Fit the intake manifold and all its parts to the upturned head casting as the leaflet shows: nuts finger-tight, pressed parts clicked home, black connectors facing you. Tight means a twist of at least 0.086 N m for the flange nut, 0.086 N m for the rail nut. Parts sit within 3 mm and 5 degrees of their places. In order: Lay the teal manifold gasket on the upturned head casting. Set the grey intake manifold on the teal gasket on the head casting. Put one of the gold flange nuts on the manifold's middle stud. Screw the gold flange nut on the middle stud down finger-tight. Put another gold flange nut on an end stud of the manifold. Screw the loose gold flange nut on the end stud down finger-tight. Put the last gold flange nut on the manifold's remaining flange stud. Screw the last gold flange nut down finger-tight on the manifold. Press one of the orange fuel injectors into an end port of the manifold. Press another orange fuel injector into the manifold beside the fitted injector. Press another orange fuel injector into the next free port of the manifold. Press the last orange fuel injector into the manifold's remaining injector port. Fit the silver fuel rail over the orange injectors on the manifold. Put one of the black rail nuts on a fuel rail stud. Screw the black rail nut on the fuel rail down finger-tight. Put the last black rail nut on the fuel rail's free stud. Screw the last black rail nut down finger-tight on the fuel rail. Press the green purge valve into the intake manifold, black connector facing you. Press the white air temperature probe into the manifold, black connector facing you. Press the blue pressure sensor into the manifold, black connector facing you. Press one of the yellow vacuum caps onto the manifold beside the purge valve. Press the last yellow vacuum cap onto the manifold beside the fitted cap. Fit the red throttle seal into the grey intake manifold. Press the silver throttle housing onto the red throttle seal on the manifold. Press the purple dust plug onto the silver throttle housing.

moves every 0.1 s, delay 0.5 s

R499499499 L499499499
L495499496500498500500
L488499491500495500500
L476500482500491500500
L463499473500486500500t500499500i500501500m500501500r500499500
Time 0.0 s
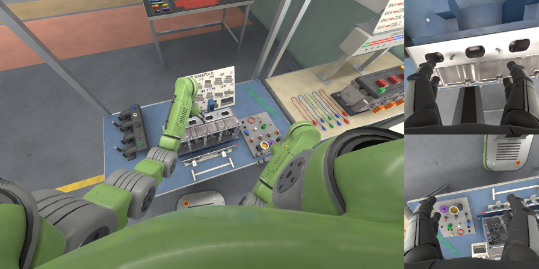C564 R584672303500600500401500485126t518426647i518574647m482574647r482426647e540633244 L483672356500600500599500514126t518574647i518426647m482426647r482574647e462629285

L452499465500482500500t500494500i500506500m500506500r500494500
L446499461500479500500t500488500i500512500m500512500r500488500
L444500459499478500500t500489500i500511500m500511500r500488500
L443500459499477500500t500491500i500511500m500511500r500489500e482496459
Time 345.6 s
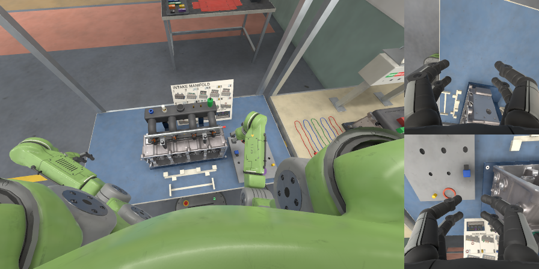C564 R553694338497599517401500486035t518475647i518525647m482526647r482475647e547640252 L361676289500600500468500595084t518550646i518450647m482450647r482550647e426628251

R503511498
R502505498
hold
hold
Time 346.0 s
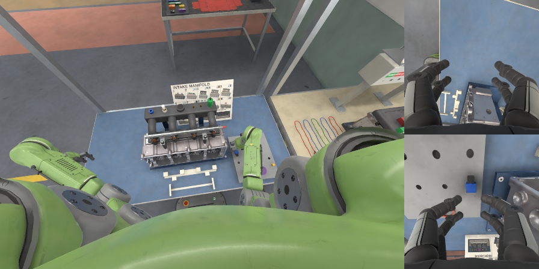C564 R557719335497599516401499485035t518475647i518525647m482526647r482475647e546643250 L360676289500600500468500595084t518550646i518450647m482450647r482550647e426628251

hold
hold
hold
R499500500
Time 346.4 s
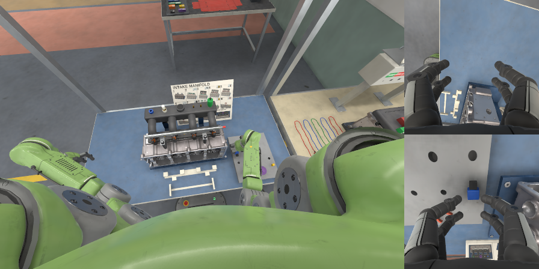C564 R558723335497598517401500485035t518475647i518525647m482526647r482475647e546643251 L360676289500600500468500595084t518550646i518450647m482450647r482550647e426628251

R499500501
hold
hold
hold
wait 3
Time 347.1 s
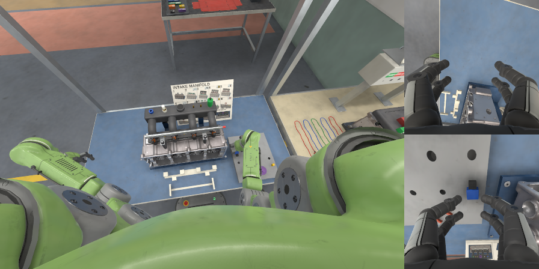C564 R558724335497598517401500485035t518475647i518525647m482526647r482475647e546643251 L360676289500600500468500595084t518550646i518450647m482450647r482550647e426628251

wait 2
R499502500
R499505500
R499510500
R499513500
R499513499
R500509499
hold
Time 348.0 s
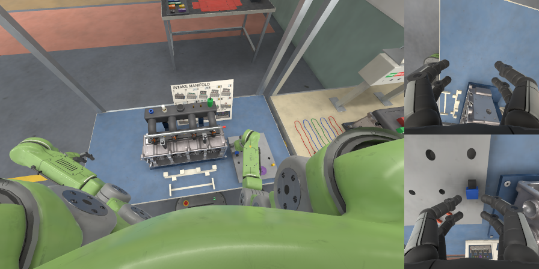C564 R557724336497598517401500485035t518475647i518525647m482526647r482475647e546644251 L360676289500600500468500595084t518550646i518450647m482450647r482550647e426628251

R501501499
hold
Rt500505500i500495500m500495500r500505500
hold
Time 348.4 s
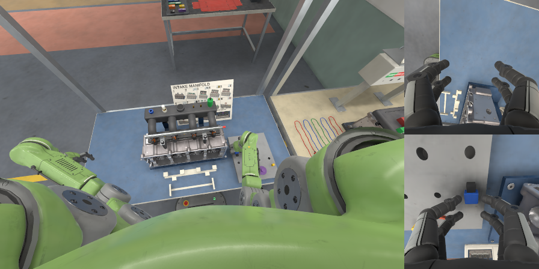C564 R557729336497598517401500485035t518475647i518525647m482526647r482475647e547644253 L360676289500600500468500595084t518550646i518450647m482450647r482550647e426628251

Rt500505500i500495500m500495500r500505500
Rt500505500i500495500m500495500r500505500
Rt500505500i500495500m500495500r500505500
Rt500500499i500500499m500495500r500505500
Rt500500499i500500499m500495500r500505500
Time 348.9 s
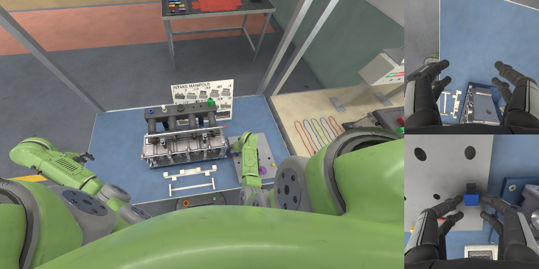C564 R557730336497598517401500485030t518477647i518523647m482523647r482477647e547644253 L361676289500600500468500595084t518550646i518450647m482450647r482550647e426628251

Rm500495500r500505500
Rm500495500r500505500
Rt500505498i500492498m500493497r500507497
Rt500516494i500477491m500480490r500520490
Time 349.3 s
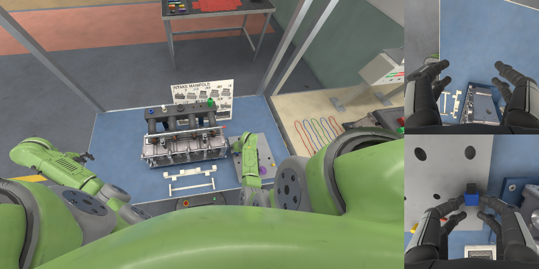C564 R557730336497598517401500485024t518481647i518520647m482517647r482483647e547644253 L360676289500600500468500595084t518550646i518450647m482450647r482550647e426628251

Rt500525488i500465481m500469480r500531480
Rt500527487i500463479m500471481r500529481
Rt500527486i500462479
hold
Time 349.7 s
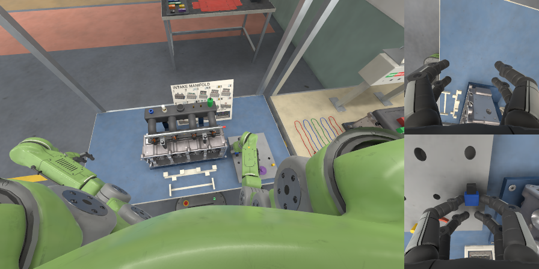C564 R557730336497598517401500485025t518480646i518521646m482512647r482488647e547644253 L360676289500600500468500595084t518550646i518450647m482450647r482550647e426628251

hold
R500493499
R499485500
R497472500
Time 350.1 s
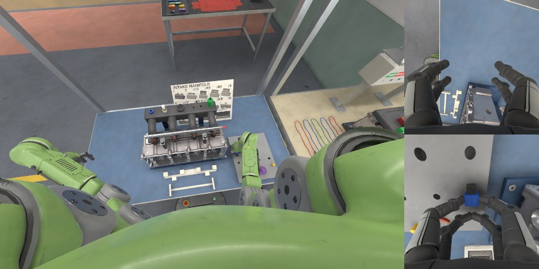C564 R557730336497598517401500485020t518483646i518518645m482505643r482495643e547644253 L360676289500600500468500595084t518550646i518450647m482450647r482550647e426628251

R496458501
R493446501
R491439502
R489436502499500500500
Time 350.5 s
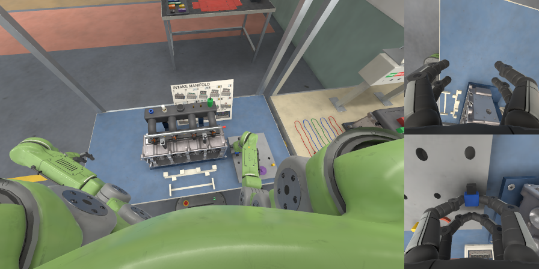C564 R557728336497598517401500485019t518483646i518518646m482505643r482495643e547644252 L360676289500600500468500595084t518550646i518450647m482450647r482550647e426628251

R489434503
R488434503
R488434503
R486436503
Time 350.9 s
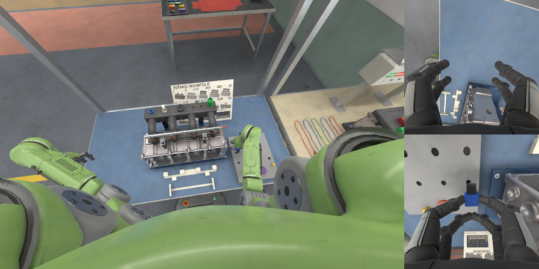C564 R554710336497598518401500485019t518483646i518518646m482505643r482495643e546643249 L360676289500600500468500595084t518550646i518450647m482450647r482550647e426628251

R482437504
R474442506
R466448508
R456459511
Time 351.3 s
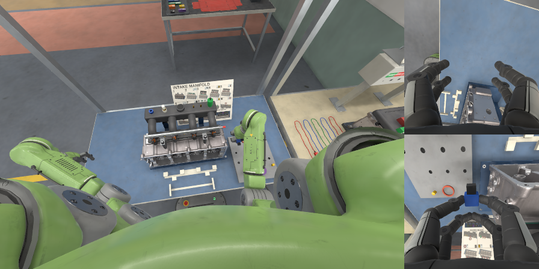C564 R549682338498598518401500485019t518483646i518518646m482505643r482495643e547639251 L361676289500600500468500595084t518550646i518450647m482450647r482550647e426628251

R447470513
R441480514
R438487514
R437490514
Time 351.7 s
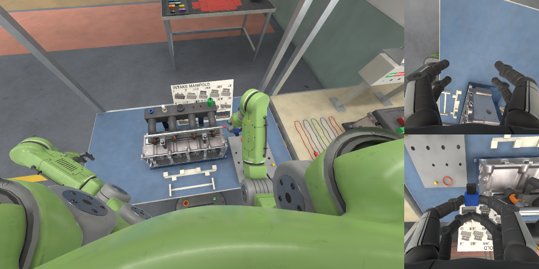C564 R540657340498598518401500485019t518483646i518518646m482505643r482495643e546632259 L360676289500600500468500595084t518550646i518450647m482450647r482550647e426628251

R437490514
R437490514
R437491514
R437491514
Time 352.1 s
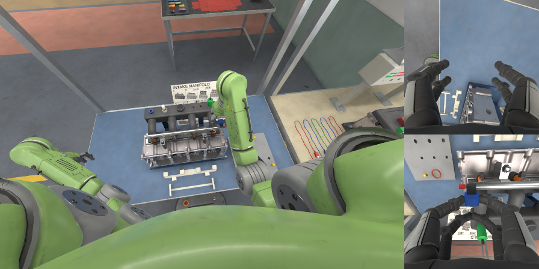C564 R517646345498599517401501485019t518483646i518518646m482505643r482495643e541624270 L361676289500600500468500595084t518550646i518450647m482450647r482550647e426628251

R437490514
R437490515501500501500
R437492515
R438496514
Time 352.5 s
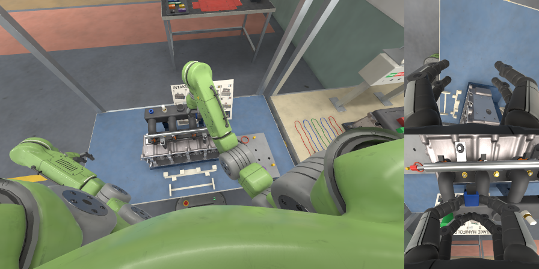C564 R491642352498599516401501486019t518483646i518518645m482505643r482495643e529619283 L361676289500600500468500595084t518550646i518450647m482450647r482550647e426628251

R440501514
R446509513
R454514511
R468514507
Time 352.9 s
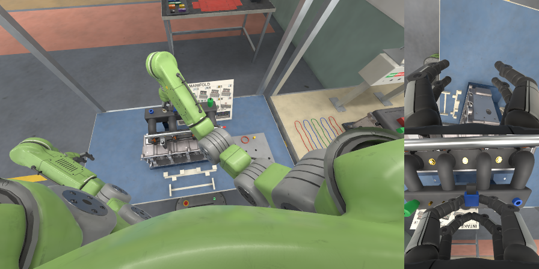C564 R464639358499599516401501486019t518483646i518518645m482505643r482495643e512613294 L361676289500600500468500595084t518550646i518450647m482450647r482550647e426628251

R481509504
R492506502
hold
hold
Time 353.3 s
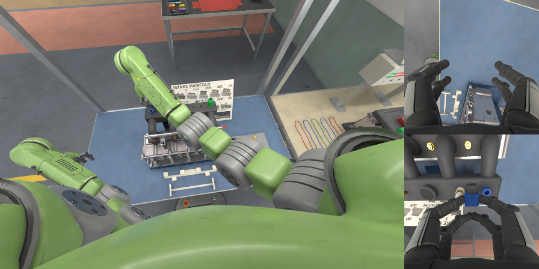C564 R440641363500599516401502486019t518483646i518518645m482505643r482495643e496602302 L361676289500600500468500595084t518550646i518450647m482450647r482550647e427628250

hold
hold
hold
hold
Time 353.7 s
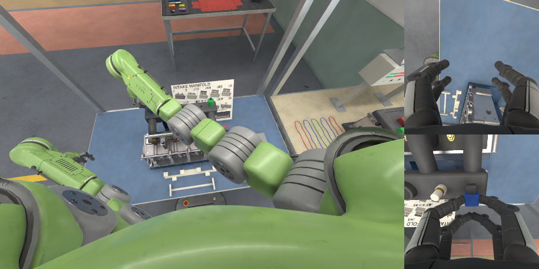C564 R431645365499599517401501486019t518483646i518518645m482505643r482495643e490594303 L361676289500600500468500595084t518550646i518450647m482450647r482550647e427628250

R502499498
hold
R503499498
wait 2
Re499484501
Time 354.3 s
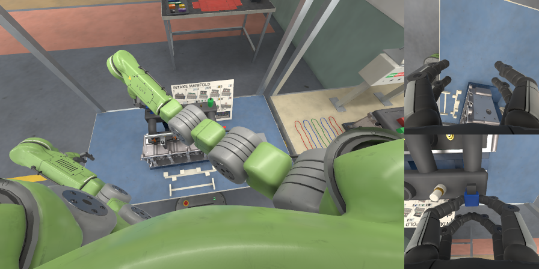C564 R431645366498599517401500486019t518483646i518518645m482505643r482495643e490595303 L361676289501600500468500595084t518550646i518450647m482450647r482550647e427628250

hold
hold
hold
hold
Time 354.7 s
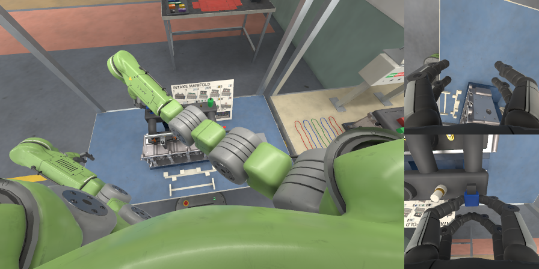C564 R432645365498599517401500485019t518483646i518518645m482505643r482495643e490596303 L361676289500600500468500595084t518550646i518450647m482450647r482550647e427628250

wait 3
R501500498
R502502498499500501500
R502506498
R502509499
R502510498500499500500
R502510498
R502513498
R500510500
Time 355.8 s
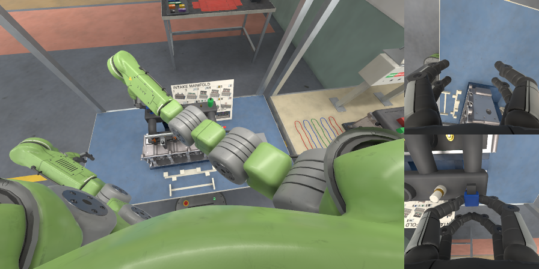C564 R432646365497599516401500486019t518483646i518518645m482505643r482495643e490596303 L361676289501600500468500595084t518550646i518450647m482450647r482550647e427628251

R501511499
R502513498
hold
hold
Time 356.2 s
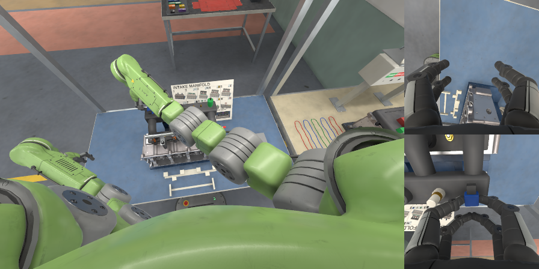C564 R432650365497599516401500485019t518483645i518518646m482505643r482495643e490597303 L361676289500600500468500595084t518550646i518450647m482450647r482550647e426628251

R501510499
R501507499
R502504499
R501500499
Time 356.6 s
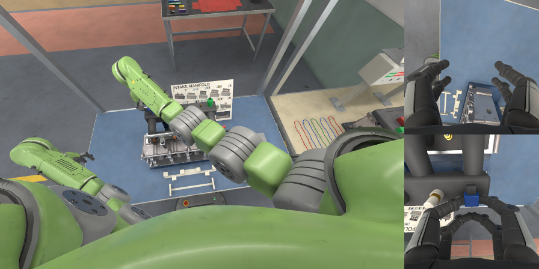C564 R431651366496599516401499485019t518483645i518518645m482505643r482495643e490596305 L360676290500600500467500595084t518550646i518450647m482450647r482550647e426628252

R501498499
R501496498
hold
hold
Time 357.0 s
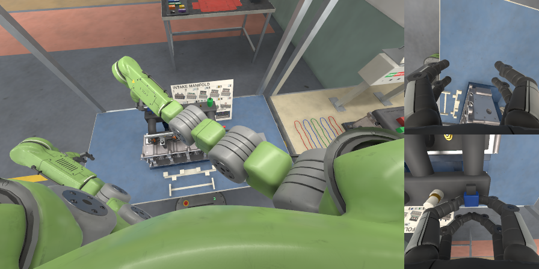C564 R431651366497599516401499485019t518483645i518518645m482505643r482495643e490596305 L360676290500600500468500595084t518550646i518450647m482450647r482550647e426628252

Rt500521491i500471486m500478487r500522487
Rt500507498i500489497m500492497r500508497 L501499499
Rt500499500i500501500m500501500r500499500
hold
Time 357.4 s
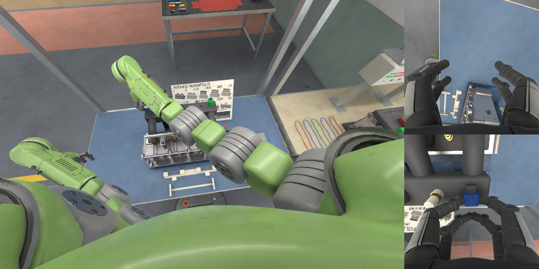C564 R432651365497599515401500485019t518483645i518518645m482505643r482495643e491597303 L361676289501600500468500595084t518550646i518450647m482450647r482550647e426628251

R502498499t500499499i500502499m500501499r500499499
Rt500499499i500502499m500502499r500498499
Rt500495500i500506500m500507501r500493501
Rt500494501i500506501m500514503r500486503
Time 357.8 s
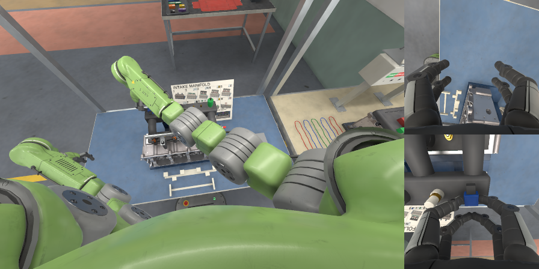C564 R432650365497599516401499485021t518481646i518518646m482506644r482494644e491597303 L361676289500600500468500595084t518550646i518450647m482450647r482550647e427628250

Ri500503501m500514503r500486503
Rt500499501m500510502r500490502
Rt500501500m500506501r500494501
R502494499
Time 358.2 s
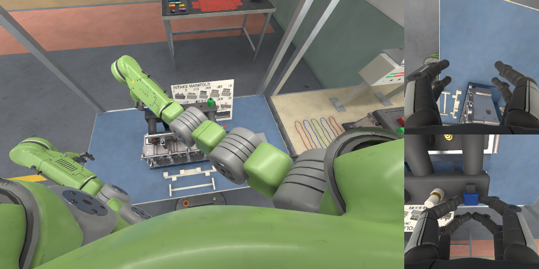C564 R432650365497599516401499485026t518479645i518521645m482508643r482492643e491597303 L361676289501600500468500595084t518550646i518450647m482450647r482550647e427628251

R503487498t500501500
R510480499501499500500
R521478499501498500500t500502500i500498500m500498500r500502500
R538481499502496500500t500505500i500496500m500495500r500505500
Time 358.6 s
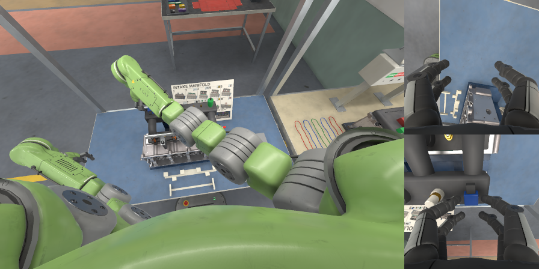C564 R432650365497599516401499485036t518474647i518525646m482522646r482478646e491597303 L361676289500600500468500595084t518550646i518450647m482450647r482550647e427628251

R553487498502495500500t500505500
R564494496502493500500t500501500i500499500m500499500r500501500
R569498496502492500500t500507498i500490497m500490497r500510497
R571501494502492500500t500501500i500499500m500499500r500501500
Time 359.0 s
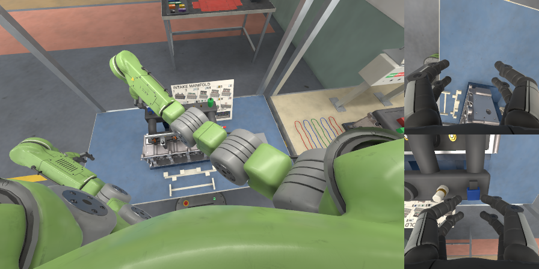C564 R434644365497599517401499484034t518475647i518525646m482524646r482476646e492598303 L361676289501600500468500595084t518550646i518450647m482450647r482550647e427628251

R570501493502492499500t500504499i500495499m500495499r500505499
R569501492502492498500t500498501i500503502m500504502r500496502
R569500490502493498500i500502501m500503501r500497501
R569502488501493499500
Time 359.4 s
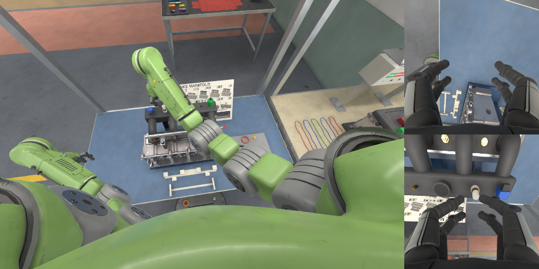C564 R456639365493598520403499475026t518479647i518521646m482520646r482480646e503610300 L361676289501600500468500595084t518550646i518450647m482450647r482550647e427628251

R568504487501492499500
R567509486500492498500
R565515485500492498500
R563521484500493498500
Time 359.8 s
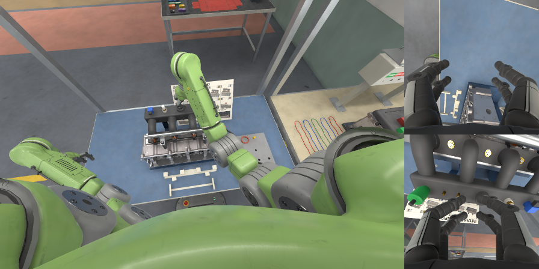C564 R484640362491597524407500464020t518482646i518518646m482517646r482483646e521621293 L361676289501600500468500595084t518550646i518450647m482450647r482550647e426628251

R562525483500493498500
R560530481500493498500
R557534481500493499500
R553539481499494499500
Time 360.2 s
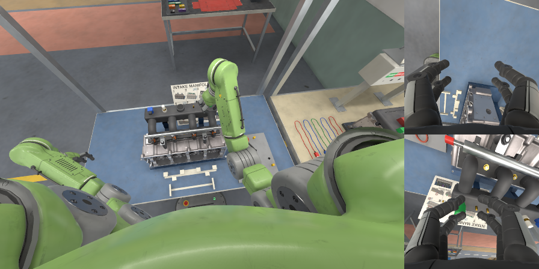C564 R514643356488596524412501452023t518481647i518520646m482519647r482481647e539627280 L360676289501600500468500595084t518550646i518450647m482450647r482550647e426628251

R551542480499494498500
R549544480499494498500
R548545479499494498500
R548544479499494498500
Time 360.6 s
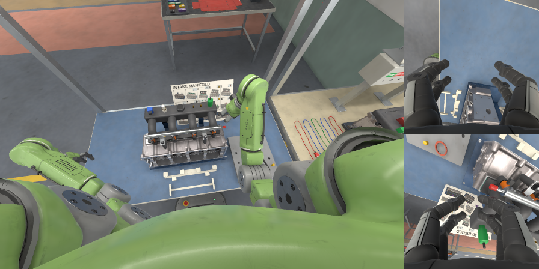C564 R536653350487596524417502445023t518481647i518520646m482519647r482481647e545632271 L360676289501600500468500595084t518550646i518450647m482450647r482550647e426628251

R548544478499495498500
R547544477499495498500
R547544476499494498500
R547544475498494498500
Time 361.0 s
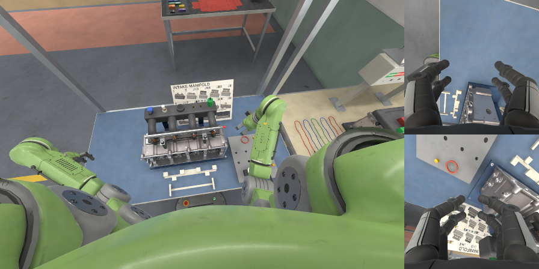C564 R557670342486597521422502437023t518481647i518520646m482519647r482481647e548638261 L360676289501600500468500595084t518550646i518450647m482450647r482550647e426628251

R547544474498494498500
R547544473498494498500
R546544472498494498500
R543541473498495498500
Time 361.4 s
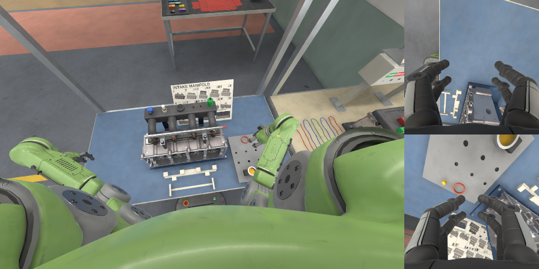C564 R579691332485597518429502430023t518481647i518520646m482519647r482481647e549641256 L360676289501600500468500595084t518550646i518450647m482450647r482550647e426628251

R538536476498495498500
R529527481498496498500
R518517488498498498500
R509508494
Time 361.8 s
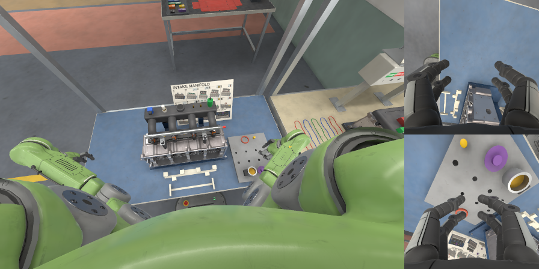C564 R596708323485598515435501424023t518481647i518520646m482519647r482481647e551642257 L360676289501600500468500595084t518550646i518450647m482450647r482550647e426628251

R504502497
R501500498
hold
hold
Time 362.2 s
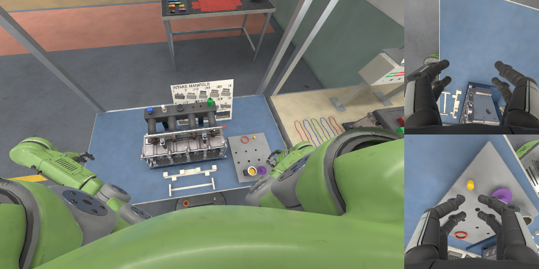C564 R609721314485598511440500420023t518481647i518520646m482519647r482481647e559642261 L360676289500600500468500595084t518550646i518450647m482450647r482550647e425628251

hold
hold
R499500500
hold
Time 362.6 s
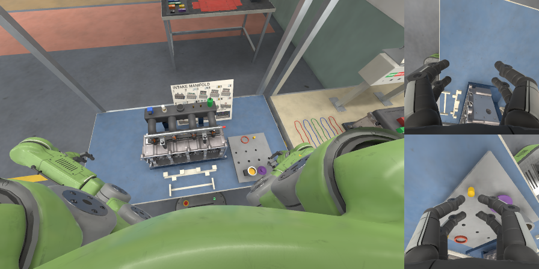C564 R611723313486598510440500420023t518481647i518520646m482519647r482481647e560642262 L360676289500600500468500595084t518550646i518450647m482450647r482550647e425628251

hold
hold
hold
hold
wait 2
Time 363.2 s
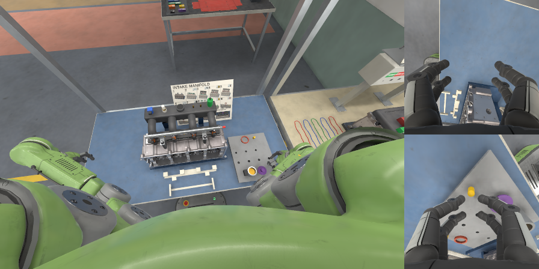C564 R611723313486598510440500420023t518481647i518520646m482519647r482481647e560642262 L360676289500600500468500595084t518550646i518450647m482450647r482550647e425628251

hold
R500502499
R500505499
R500509499
R500512499
R500511499
R501508499
R500504499
hold
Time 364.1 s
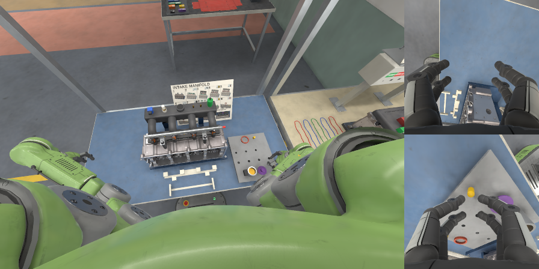C564 R611724313486598510440500420023t518481647i518520646m482519647r482481647e560642262 L360676289500600500468500595084t518550646i518450647m482450647r482550647e425628251

hold
Rt500503500i500498500m500497500r500503500
Rt500505500i500496500m500495500r500505500
Rt500505500i500496500m500495500r500505500
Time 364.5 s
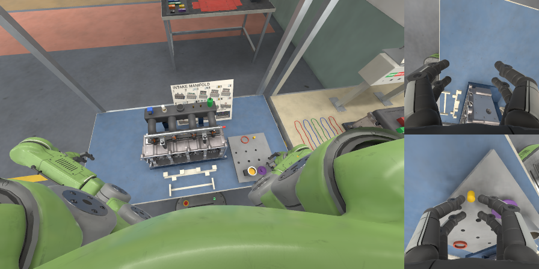C564 R611729313486598510440499420023t518481647i518520646m482519647r482481647e561642263 L360676289500600500468500595084t518550646i518450647m482450647r482550647e425628251

Rt500505500i500496500m500495500r500505500
Rt500505500i500496500m500495500r500505500
Rt500503500i500498500m500495500r500505500
Rt500499500i500501500m500495500r500505500
R500500499m500495500r500505500
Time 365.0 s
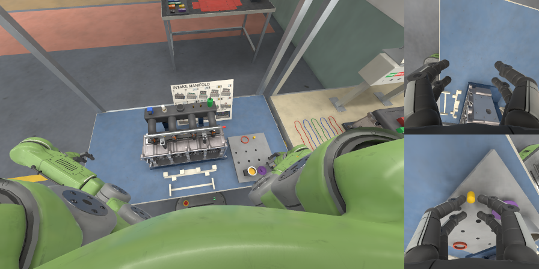C564 R611729313486598510440500420017t518485647i518517646m482516647r482484647e561642263 L360676289500600500468500595084t518550646i518450647m482450647r482550647e425628251

Rm500495500r500505500
Rt500506498i500492497m500494497r500506497
Rt500517492i500477489m500480488r500520488
Rt500526486i500465480m500468478r500532478
